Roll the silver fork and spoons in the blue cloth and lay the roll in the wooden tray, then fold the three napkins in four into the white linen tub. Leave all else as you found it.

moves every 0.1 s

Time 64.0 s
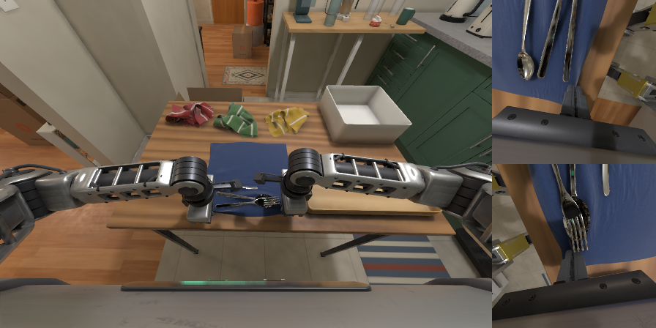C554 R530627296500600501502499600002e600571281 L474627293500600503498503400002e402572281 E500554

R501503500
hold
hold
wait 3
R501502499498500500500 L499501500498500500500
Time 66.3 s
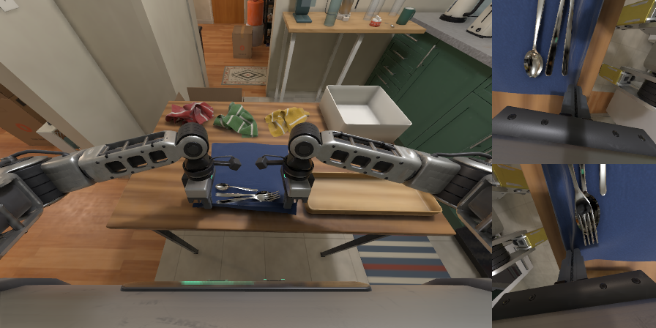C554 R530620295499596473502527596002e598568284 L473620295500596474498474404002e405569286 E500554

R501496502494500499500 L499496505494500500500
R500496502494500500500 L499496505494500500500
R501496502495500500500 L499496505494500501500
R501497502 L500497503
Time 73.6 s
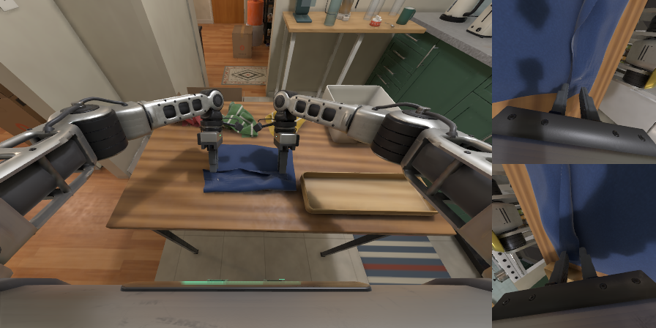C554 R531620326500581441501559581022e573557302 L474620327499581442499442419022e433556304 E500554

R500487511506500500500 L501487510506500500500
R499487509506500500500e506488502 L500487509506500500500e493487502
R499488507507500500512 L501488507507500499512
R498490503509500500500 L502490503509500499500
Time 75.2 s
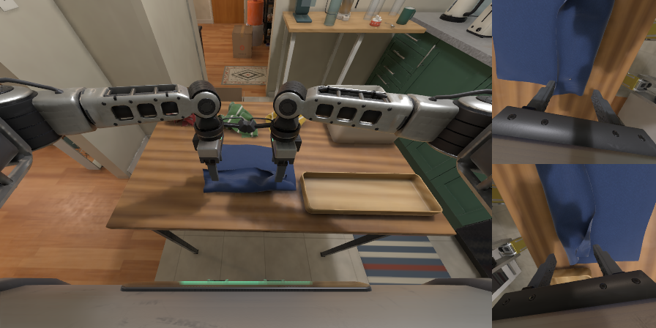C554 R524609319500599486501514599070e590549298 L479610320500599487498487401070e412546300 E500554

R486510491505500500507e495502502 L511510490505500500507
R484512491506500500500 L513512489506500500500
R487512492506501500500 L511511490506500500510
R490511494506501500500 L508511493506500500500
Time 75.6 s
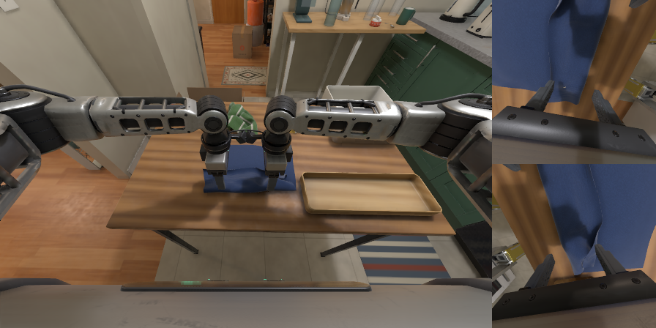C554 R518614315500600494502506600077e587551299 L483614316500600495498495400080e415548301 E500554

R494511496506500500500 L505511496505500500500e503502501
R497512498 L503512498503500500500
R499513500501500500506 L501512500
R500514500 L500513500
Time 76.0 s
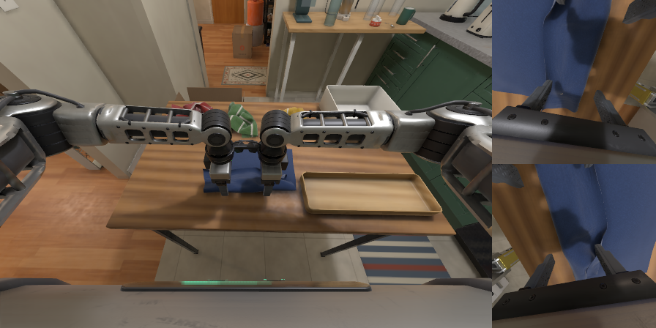C554 R516619314501600500502500600083e586554299 L485619315500600500498500400080e416550301 E500554

R500514500500500500497 L500514500
R500512500 L500513500
R500511500 L500511500
R500509500 L500508500
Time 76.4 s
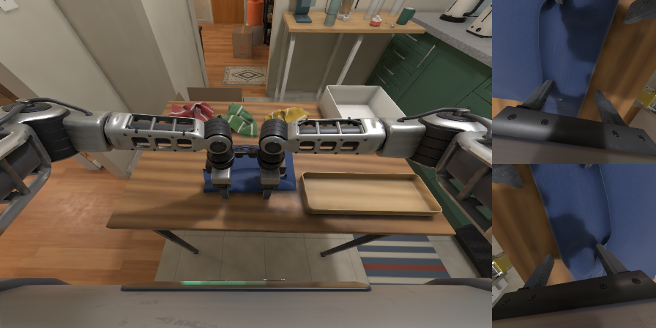C554 R516625314501600500502500600080e585556298 L485625315500600500498500400080e416553300 E500554

R500506500 L500506500
hold
hold
R500500500500500500497 L500500500500500500497
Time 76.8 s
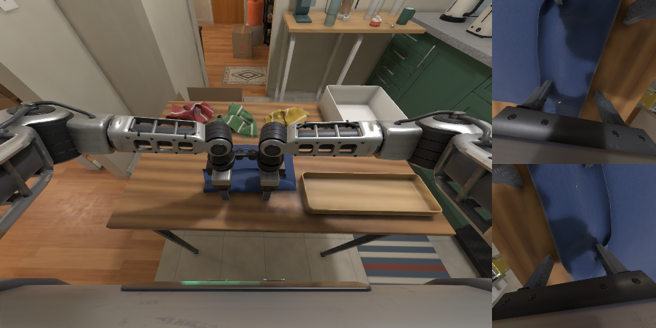C554 R516626314500600500502500600080e585557298 L485626315500600500498500400080e417554300 E500554

hold
R500500500500500500497
L500500500500500500497
hold
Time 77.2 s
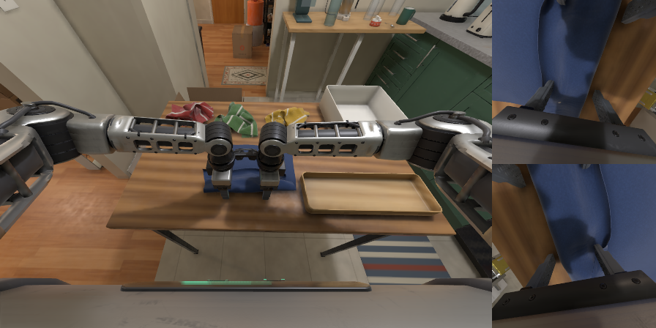C554 R516626314501600500502500600074e585557298 L485626314500600500498500400074e417554300 E500554

hold
R500500500500500500497 L500500500500500500497
hold
R500500500500500500497 L500500500500500500497
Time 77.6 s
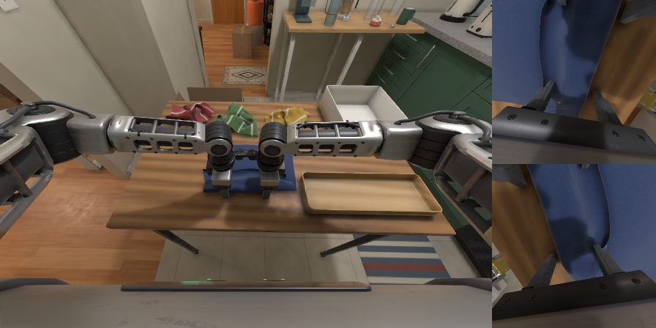C554 R516626314500600500502500600071e585557298 L485626314500600500498500400071e417554300 E500554

hold
R500500500500500500497 L500500500500500500497
hold
R500500500500500500497 L500500500500500500497
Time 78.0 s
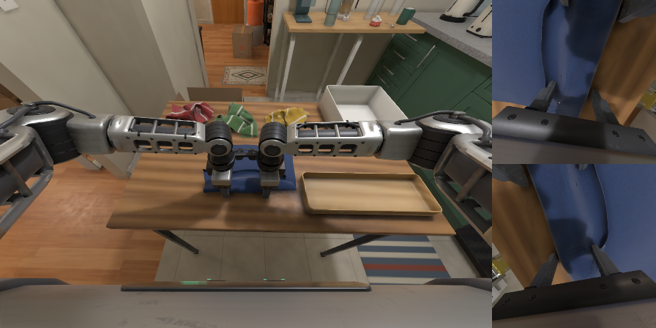C554 R516626314500600500502500600065e585557298 L485626314500600500498500400065e417554300 E500554

hold
R500500500500500500497 L500500500500500500497
hold
R500500500500500500497 L500500500500500500497
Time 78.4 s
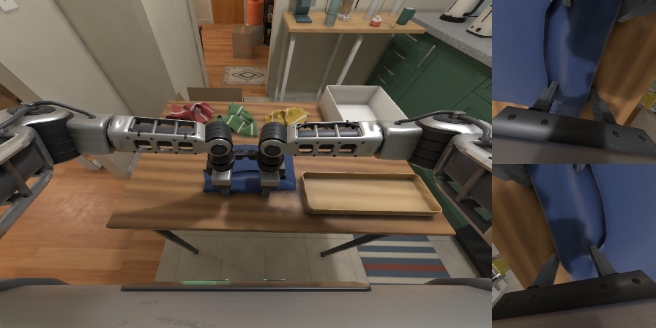C554 R516626314500600500502500600059e585557298 L485626315500600500498500400059e417554300 E500554

hold
R500500500500500500497 L500500500500500500497
hold
R500500500500500500497 L500500500500500500497
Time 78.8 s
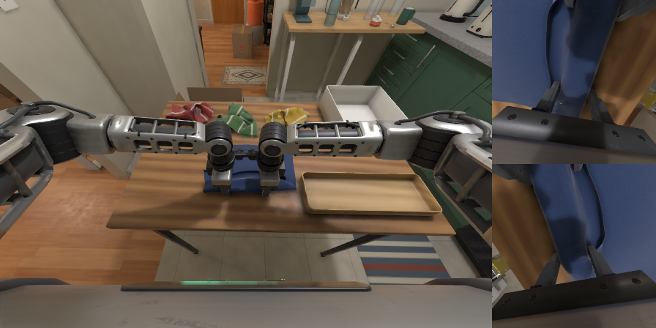C554 R516626314500600500502500600053e585557298 L485626315500600500498500400053e417554300 E500554

hold
R500500500500500500497 L500500500500500500497
hold
R500500500500500500497 L500500500500500500497
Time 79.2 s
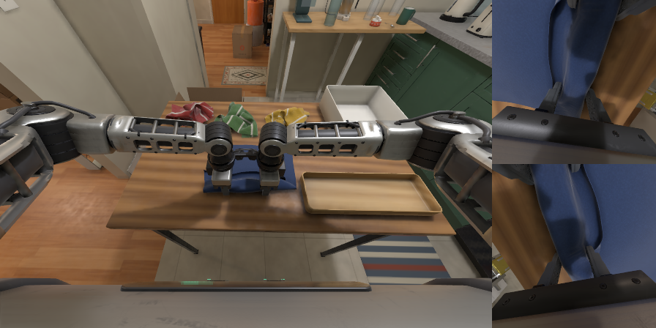C554 R516626314500600500502500600047e585557298 L485626315500600500498500400047e417554300 E500554

hold
R500500500500500500497 L500500500500500500497
hold
hold
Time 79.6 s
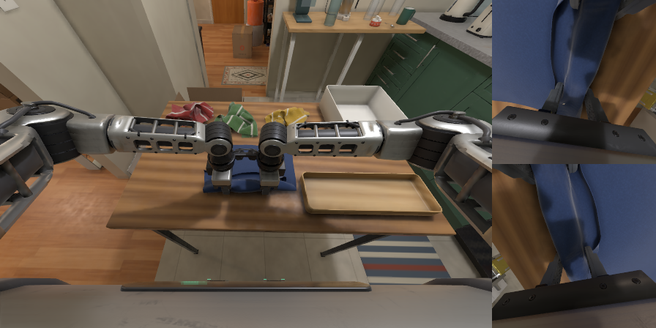C554 R516626314500600500502500600041e585557298 L485626315500600500498500400041e417554300 E500554

hold
hold
hold
hold
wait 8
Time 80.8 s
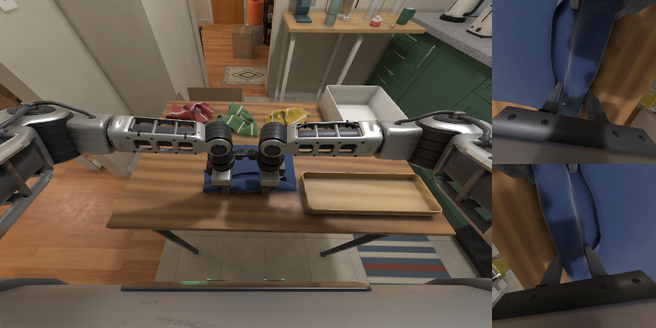C554 R516626314500600500502500600041e585557298 L485626315500600500498500400041e417554300 E500554

hold
hold
hold
hold
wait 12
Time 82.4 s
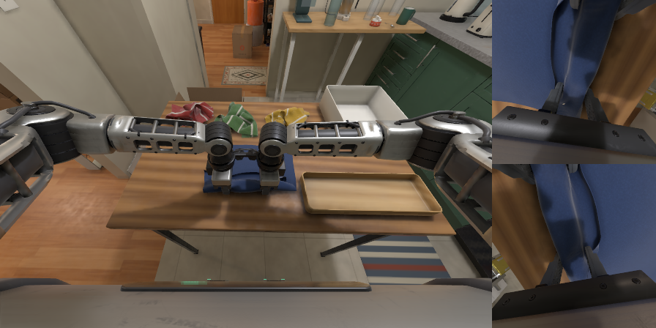C554 R516626314500600500502500600041e585557298 L485626315500600500498500400041e417554300 E500554

hold
hold
hold
hold
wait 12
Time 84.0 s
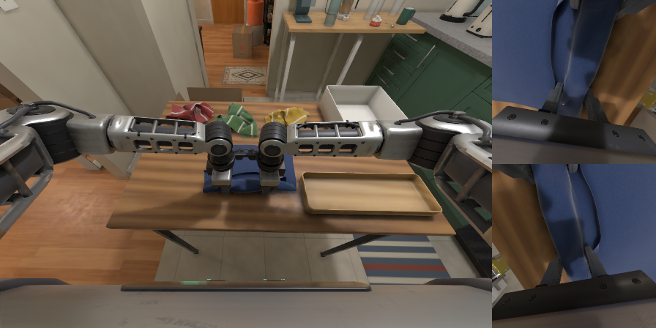C554 R516626314500600500502500600041e585557298 L485626315500600500498500400041e417554300 E500554

hold
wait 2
R500500500500500500497 L500500500500500500497
hold
R500500500500500500497 L500500500500500500497
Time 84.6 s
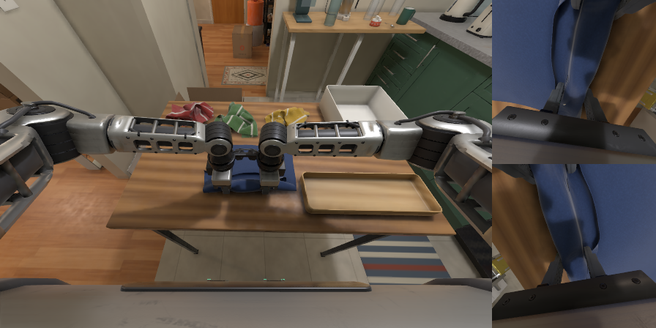C554 R516626314500600500502500600038e585557298 L485626315500600500498500400038e417554300 E500554

hold
R500500500500500500497 L500500500500500500497
hold
R500500500500500500497 L500500500500500500497
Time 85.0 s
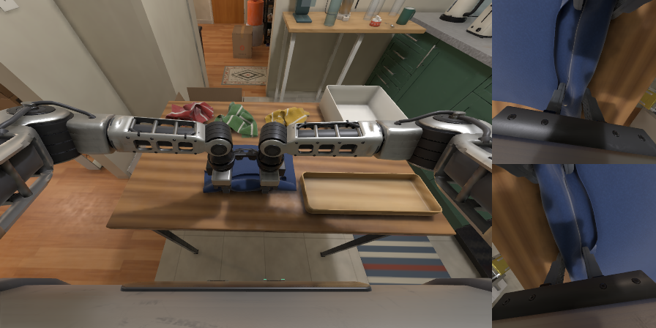C554 R516626314500600500502500600032e585557298 L485626315500600500498500400032e417554300 E500554

hold
hold
R500500500500500500497
hold
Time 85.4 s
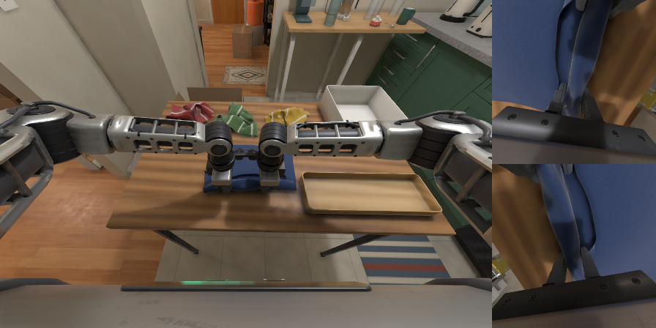C554 R516626314500600500502500600027e585557298 L485626315500600500498500400029e417554300 E500554

hold
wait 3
R500500500500500500505
hold
R500500500500500500497
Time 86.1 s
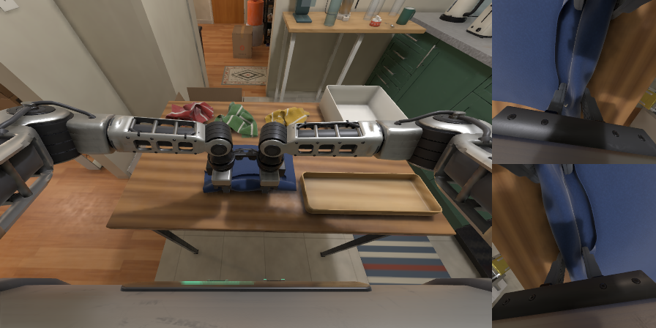C554 R516626314500600500502500600032e585557298 L485626315500600500498500400030e417554300 E500554

hold
hold
hold
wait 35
R500500500500500500497 L500500500500500500497
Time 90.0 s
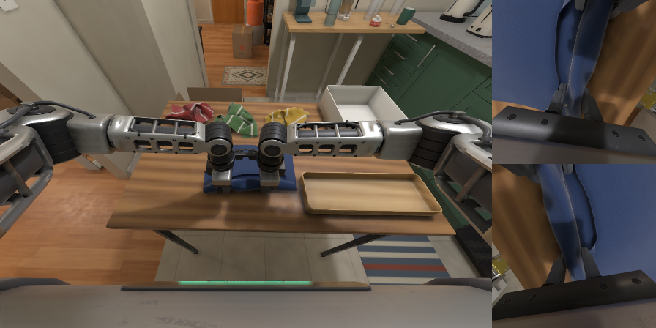C554 R516626314500600500502500600029e585557298 L485626315500600500498500400030e417554300 E500554

hold
R500500500500500500497 L500500500500500500497
hold
hold
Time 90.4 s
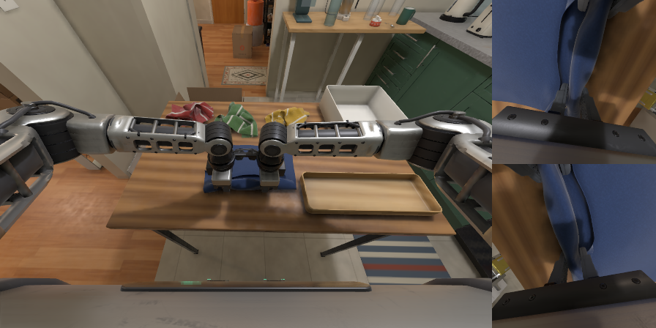C554 R516626314500600500502500600023e585557298 L485626315500600500498500400024e417554300 E500554

hold
hold
hold
R500500500500500500505 L500500500500500500504
hold
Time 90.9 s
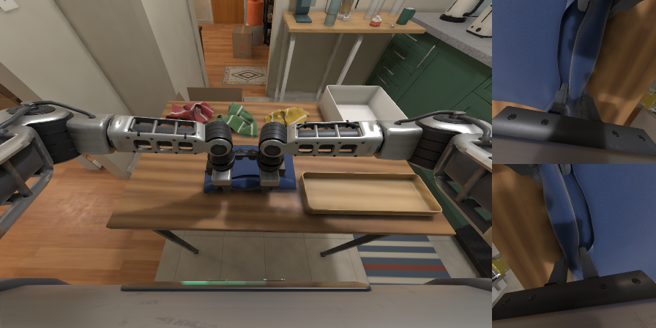C554 R516626314500600500502500600028e585557298 L485626315500600500498500400028e417554300 E500554

R500500500500500500497 L500500500500500500497
hold
hold
R500501500500500500497 L500500500500500500497
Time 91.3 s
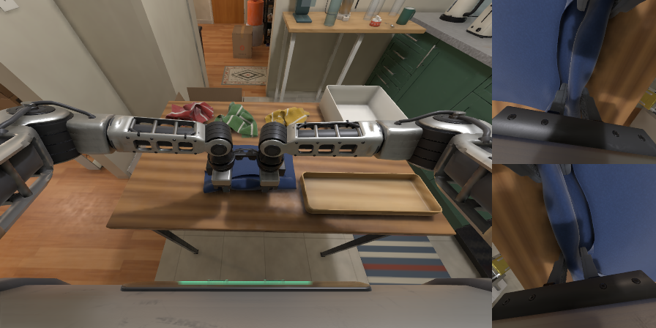C554 R516626314500600500502500600025e585557298 L485626315500600500498500400025e417554300 E500554

hold
R500500500500500500497 L500500500500500500497
hold
R500500500500500500497 L500500500500501500497
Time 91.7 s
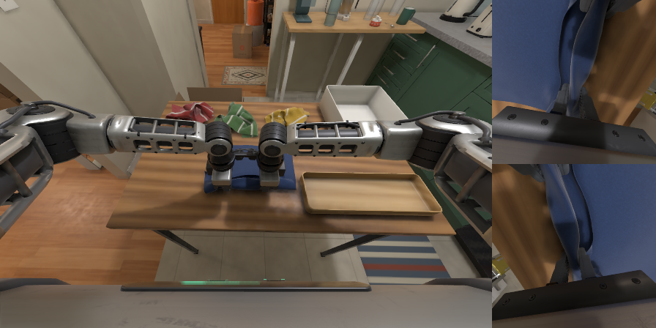C554 R516626314500600500502500600019e585557298 L485626315500600500498500400020e417554300 E500554

hold
L500500500500500500500
R500500501500500500497 L500501500500500500497
hold
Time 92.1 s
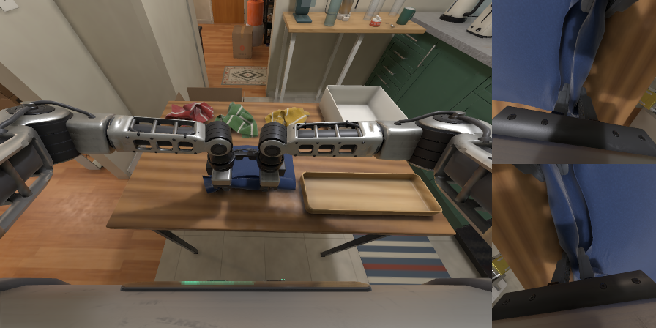C554 R516626314500600500502500600016e585557298 L485626315500600500498500400017e417554300 E500554

hold
hold
R500500500500500500497
hold
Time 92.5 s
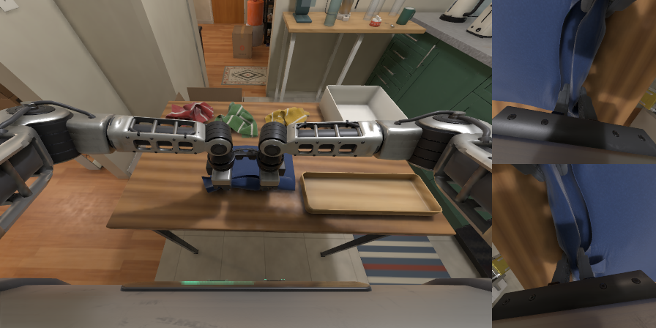C554 R516626314500600500502500600015e585557298 L485626315500600500498500400017e417554300 E500554

hold
L500501499500500500497
hold
hold
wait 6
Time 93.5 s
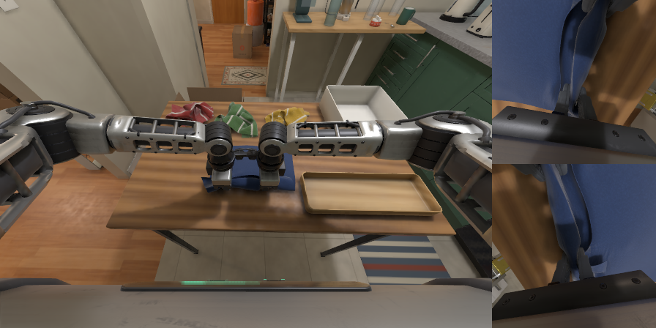C554 R516626314500600500502500600015e585557298 L485626315500600500499500400016e417554300 E500554

hold
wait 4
R500499499495500501500 L500499499494501500500
R500497499490500501500 L500497498489501500500
R501496499489500500500 L501496498488501500500
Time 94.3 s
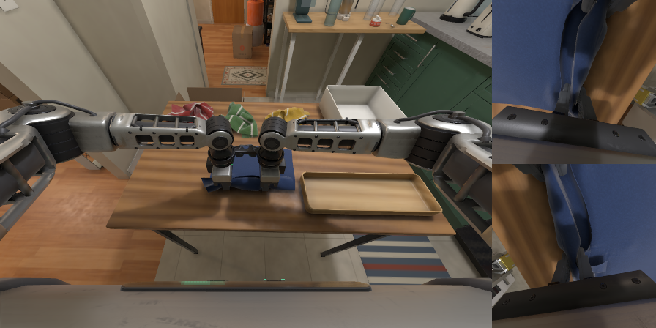C554 R516625314500600490502510600015e584557298 L485625314500600490499490400015e417554300 E500554

R500495498489500500500 L500496497488502500500
R500496497489499500500 L500497497488501500500
R500497498488499501500 L500498497488501500497
R500498497488500500500 L500498497488501500500
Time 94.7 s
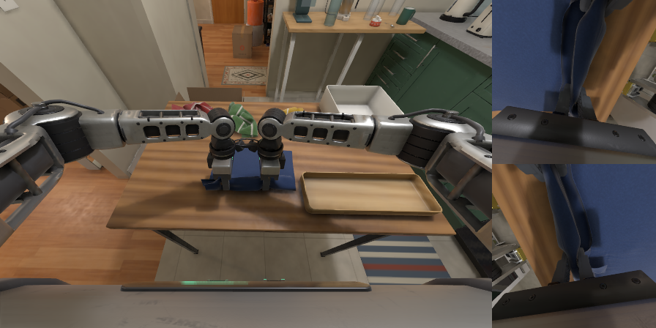C554 R516624313499596473501527596015e582557299 L485624313500596473497473404015e420554301 E500554

R500498496488500500500 L500497497488500500500
R500498496487500500500 L500497496487500500500
R500498495487500500500 L500498495487501500500
R500498495487500500500 L500498495488501500500
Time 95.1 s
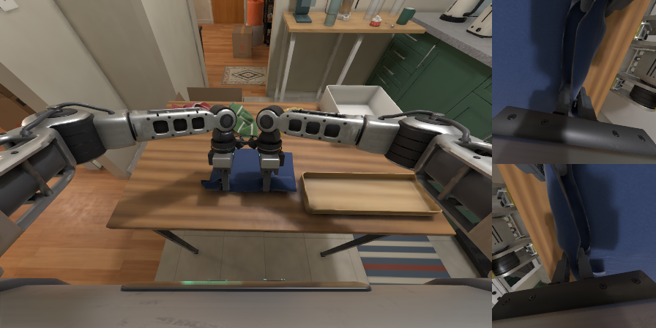C554 R516623311499590456502544590015e578559300 L485623311499589455498455411015e424556302 E500554

R500498495488500501500 L500498495488501501500
R500498496488500501500 L500498495487501501500
R500498496488500500500e488501503 L500498495487500500500e512503502
R500498495488500500500 L499498495488500500500
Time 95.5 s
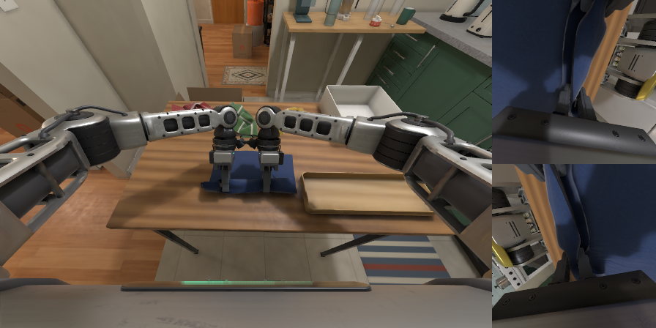C554 R516622309498580440502560580015e574561300 L485622309499579439498439421015e429558302 E500554

R500498496489499500500 L499499496489501500500
R500500496489499500500 L500500495490501500500
R500500496490500500500 L500500496490500500500
R500500496490500500500 L500500496490500500500
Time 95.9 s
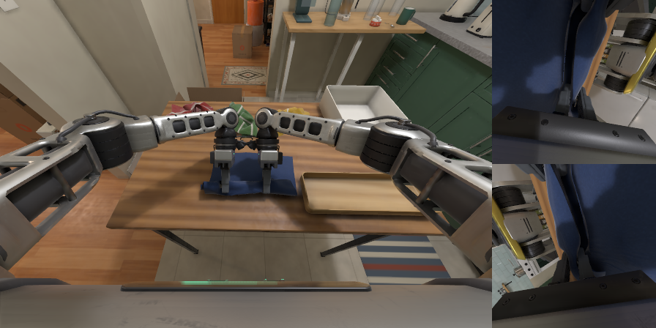C554 R516622307498569428501572569015e569563301 L485622307499569427499427431015e434561302 E500554

R500501496490500500500 L500500496490501500500
R500502496490500500500 L499501495489501500500
R500501496490500501500 L500501496490500500500
R500501497494500500500 L500501497494500500500
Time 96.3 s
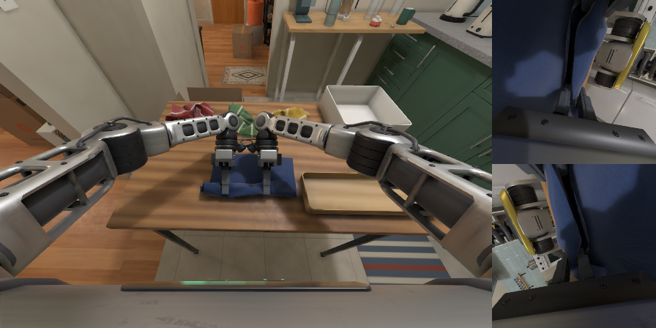C554 R516622305498558418501582558015e563566300 L485622306498557418499418443015e440564302 E500554

hold
hold
hold
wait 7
R501500498 L500499499
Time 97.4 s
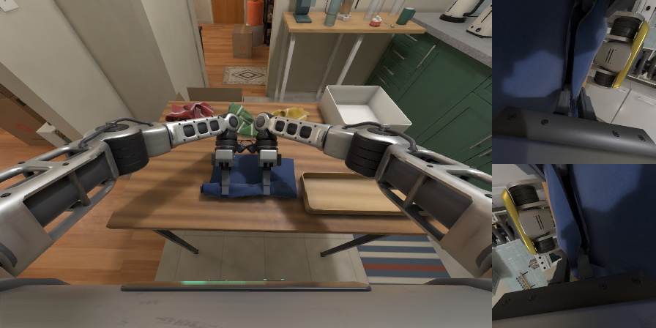C554 R516622305498557418501582557015e563566300 L485623306498557418499418443015e440564302 E500554

R501500497500499500508 L500498498500501500509
R500499497 L500497497
R500498498500500500512 L499497498501500500512
R500497499 L499496499
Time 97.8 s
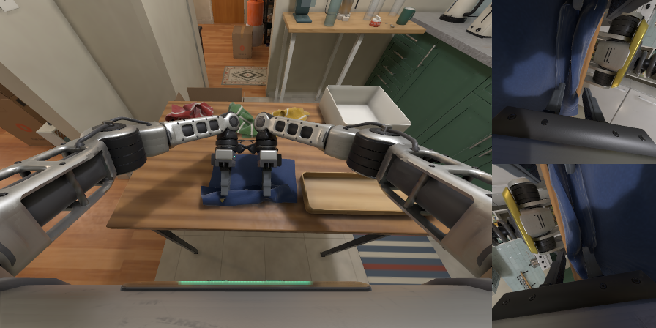C554 R516621304499557418501582557034e564566300 L485621305498557418498418443035e439564302 E500554

R501499500501500500500e504494503 L500498501
R501496503502500500500e503490505 L501495504501500500500
R500494506503500500500e502490505 L501493506502500499500
R499492510503500500500e499491504 L500492510503500499500
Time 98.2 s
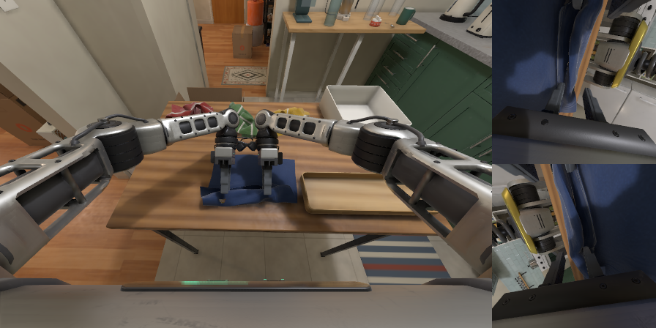C554 R516619305499559419501581559035e565563301 L485619306498559419498419441036e438563302 E500554

R500491514503500500500e496491504 L500492513503500500500
R500490515503500500500 L500491515503500500500
R500491514503500500500 L500491514503500500500
R500491511503500500500 L500491511503500500500
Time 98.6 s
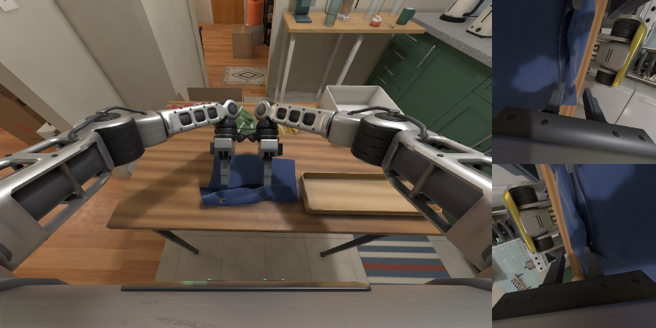C554 R516616311499563422501578563035e563559303 L485615312498563422498422437036e440559304 E500554

R500492508503500500505 L500492508503500500505
R501494504507500500500 L500494504507500500500
R500496501512500500505 L500496501512500500504e480488502
R500497499514500500500 L500497499514500500500
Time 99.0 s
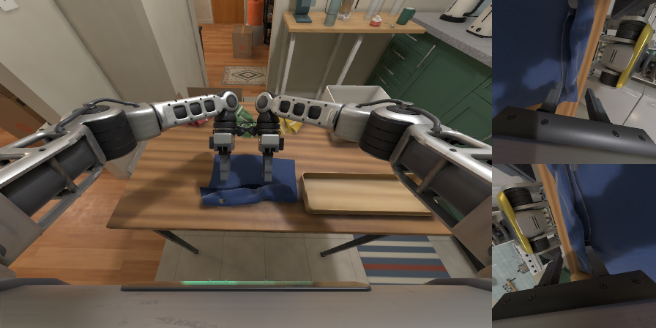C554 R516613313499571429501571571045e567556304 L485613314498571429498429429045e435556305 E500554

R500496498514500500505 L500496497514500500506
R500497497514500500500 L500496496514500499500
R500497496514500500505 L500497496514500499504
R500497495514500500500 L500498495513500500500
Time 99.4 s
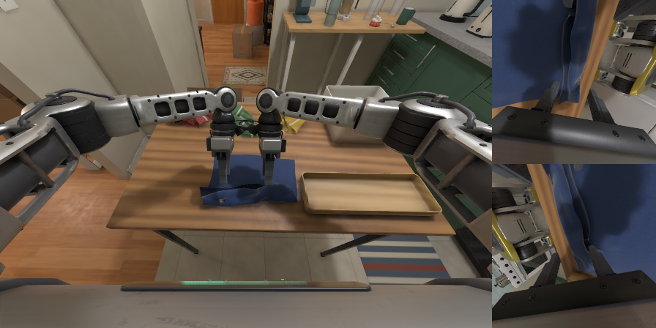C554 R516612312499584446501554584055e576552303 L485611313499584446498446416055e426552304 E500554

R500498495514500500505e516489498 L500498495513500500505
R500499496513500500500 L500499496514500499500
R500500496513500500505 L500500497514500499506
R500501497514500500500 L500501497514500500500
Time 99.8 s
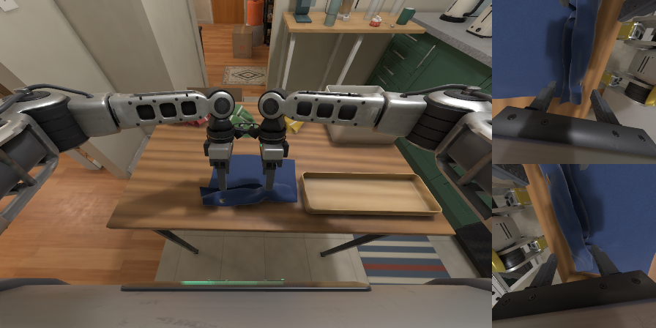C554 R516611310499593464501536593065e582549302 L485611311499593465497465407066e420549303 E500554

R501501498515500500505 L500501497515500500504
R501502498516500500500 L499501498515500500500e490491498
R500502498515500499505 L499502499515500500506
R500502499515500500500 L500502499515500500500
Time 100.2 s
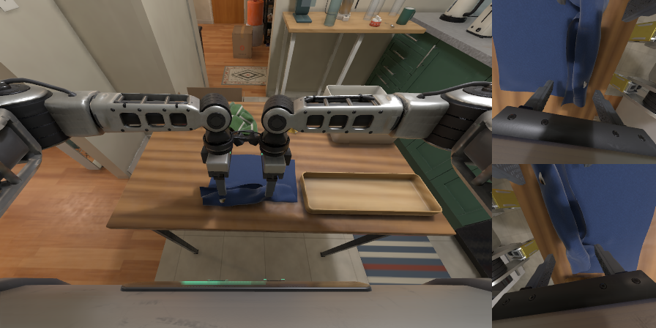C554 R516612309500599487501513599075e586547301 L485611310499599487497487401076e415546302 E500554

R500502499514500500500 L500502498514500499500
R500501499509500500500 L500501499509500499500
hold
hold
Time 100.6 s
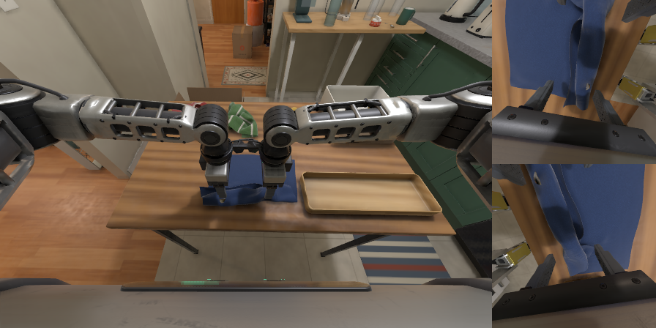C554 R516612309500600501501499600075e587546300 L485612309500600501497501400076e414546301 E500554

hold
R506500510500500500497 L499500509500500500497
R513501520 L498501518
R516501524500501500497 L498501523500499500497
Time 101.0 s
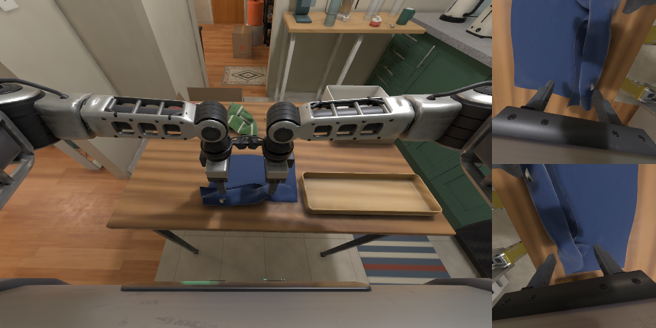C554 R519612313500600500501500600072e589546299 L484612313500600500497500400073e414545301 E500554

R515501522e508494497 L498501522
R513501521500500500497 L497501521500500500497
R513502520 L497502520
R511502518500500500497 L498503519500500501497
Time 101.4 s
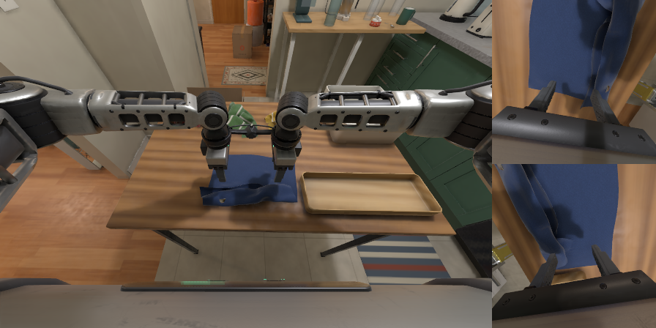C554 R525613322500600500502500600066e592544298 L483613322500600500498500400067e415545302 E500554

R510502516 L498503518
R510503515500500500497 L498503517500500500497
R509504515 L498505517
R509507514500500500497 L499507518500500500497
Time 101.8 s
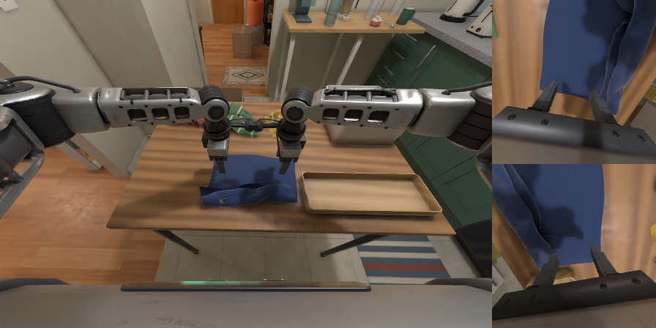C554 R529614329500600500502500600060e593544298 L482614330500600500498500400061e417546302 E500554

R508509513 L499508518
R508510512500500500497 L499509516500500500497
R506510510 L498510513
R504510507500500500497 L499511510501500500497
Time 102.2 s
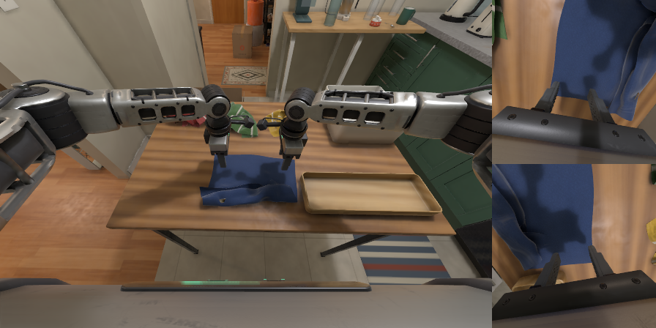C554 R533618334500600500502500600054e592546297 L482618337500600499498499400055e420548303 E500554

R503510505 L499510506
R502509503500500500497 L499509503500500500497
R500509501 L500508501
R500508500500500500497 L500508500500500500497
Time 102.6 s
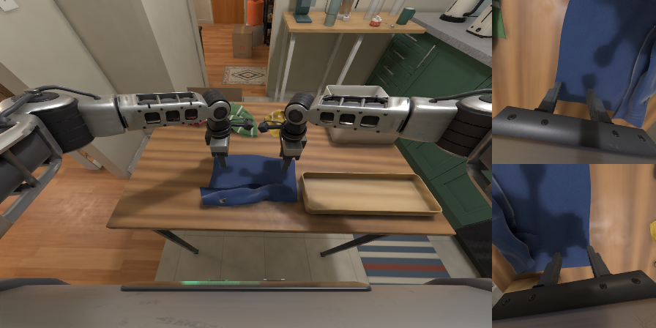C554 R533622335500600499502501600048e592548297 L482622339500600499498499400049e422550303 E500554

R500508500 L500508500e502499501
R500508500501500500497 L500508500500500500497e503501501
R500507500 L500507500
R500504499500500500497 L500505500500500500497
